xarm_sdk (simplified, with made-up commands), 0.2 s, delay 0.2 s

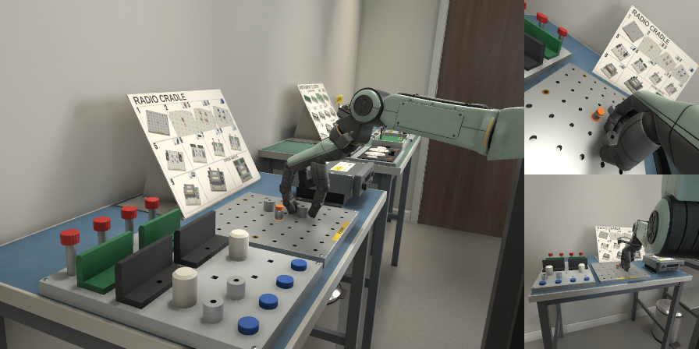R 251 -369 862, 1 0 -100, 49 -87 1, 27, tips 19 33 149, 31 78 150, 8 80 150, -13 51 68. Base. Camera 737 384 1157, -44 -87 -24, -90 44 5
arm.set_servo_cartesian([251.3, -369.2, 862.2, 179.5, -0.5, 29.4])
arm.set_gripper_position(200)
arm.move_thumb(19.3, 32.6, 148.7)
arm.move_index(30.9, 78.0, 150.2)
arm.move_middle(8.3, 79.7, 150.2)
arm.move_ring(-13.4, 51.2, 68.1)
base.move(0.0, 0.0, 0.0)

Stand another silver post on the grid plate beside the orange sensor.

arm.set_servo_cartesian([273.9, -348.2, 902.6, 180.3, -0.3, 30.3])
arm.set_gripper_position(227)
arm.move_thumb(19.5, 31.7, 148.7)
arm.move_index(30.9, 80.9, 150.2)
arm.move_middle(8.3, 80.6, 150.2)
arm.move_ring(-13.3, 48.8, 78.6)
